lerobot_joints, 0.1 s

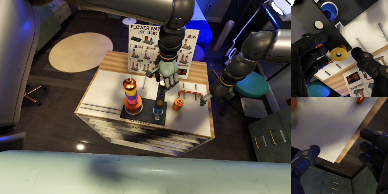R joints 118 55 -130 121 -68 6 -144, 445 -302 992, -1 0 -100, 42 -91 -1, 64, tips 0 -41 145, 23 40 146, 0 40 147, -23 40 147. L joints 116 1 -108 95 -70 24 43, 475 -59 1083, 0 0 -100, 78 63 0, 38, tips 0 29 145, 23 -26 146, 0 -27 147, -23 -26 146. Torso joints 804. Base. Head 3 58. Camera 125 1 1516, 53 3 -85, 5 -100 0
{"right_j1.pos": 118.4, "right_j2.pos": 54.8, "right_j3.pos": -130.1, "right_j4.pos": 120.7, "right_j5.pos": -68.0, "right_j6.pos": 5.8, "right_j7.pos": -143.6, "right_grip.pos": 51, "right_thumb_x.pos": 0.0, "right_thumb_y.pos": -41.3, "right_thumb_z.pos": 144.6, "right_index_x.pos": 23.0, "right_index_y.pos": 39.8, "right_index_z.pos": 146.4, "right_middle_x.pos": 0.0, "right_middle_y.pos": 40.2, "right_middle_z.pos": 146.7, "right_ring_x.pos": -23.0, "right_ring_y.pos": 39.8, "right_ring_z.pos": 146.5, "left_j1.pos": 116.1, "left_j2.pos": 1.0, "left_j3.pos": -108.4, "left_j4.pos": 94.9, "left_j5.pos": -69.9, "left_j6.pos": 24.1, "left_j7.pos": 43.1, "left_grip.pos": 30, "left_thumb_x.pos": 0.0, "left_thumb_y.pos": 28.6, "left_thumb_z.pos": 144.7, "left_index_x.pos": 23.0, "left_index_y.pos": -26.3, "left_index_z.pos": 146.5, "left_middle_x.pos": 0.0, "left_middle_y.pos": -26.6, "left_middle_z.pos": 146.6, "left_ring_x.pos": -23.0, "left_ring_y.pos": -25.7, "left_ring_z.pos": 146.3, "t1.pos": 803.5, "forward.pos": 0.0, "left.pos": 0.0, "turn_left.pos": 0.0, "pan.pos": 2.6, "tilt.pos": 57.7}

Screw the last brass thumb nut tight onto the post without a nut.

{"right_j1.pos": 118.5, "right_j2.pos": 54.8, "right_j3.pos": -130.0, "right_j4.pos": 120.7, "right_j5.pos": -68.1, "right_j6.pos": 5.9, "right_j7.pos": -143.6, "right_grip.pos": 51, "right_thumb_x.pos": 0.0, "right_thumb_y.pos": -41.7, "right_thumb_z.pos": 144.6, "right_index_x.pos": 23.0, "right_index_y.pos": 40.1, "right_index_z.pos": 146.4, "right_middle_x.pos": 0.0, "right_middle_y.pos": 39.9, "right_middle_z.pos": 146.7, "right_ring_x.pos": -23.0, "right_ring_y.pos": 40.2, "right_ring_z.pos": 146.5, "left_j1.pos": 116.0, "left_j2.pos": 0.8, "left_j3.pos": -108.1, "left_j4.pos": 94.5, "left_j5.pos": -70.4, "left_j6.pos": 24.2, "left_j7.pos": 70.4, "left_grip.pos": 30, "left_thumb_x.pos": 0.0, "left_thumb_y.pos": 29.4, "left_thumb_z.pos": 144.7, "left_index_x.pos": 23.0, "left_index_y.pos": -26.7, "left_index_z.pos": 146.9, "left_middle_x.pos": 0.0, "left_middle_y.pos": -27.0, "left_middle_z.pos": 146.6, "left_ring_x.pos": -23.0, "left_ring_y.pos": -25.1, "left_ring_z.pos": 145.8, "t1.pos": 803.2, "forward.pos": 0.0, "left.pos": 0.0, "turn_left.pos": 0.0, "pan.pos": 2.6, "tilt.pos": 57.6}
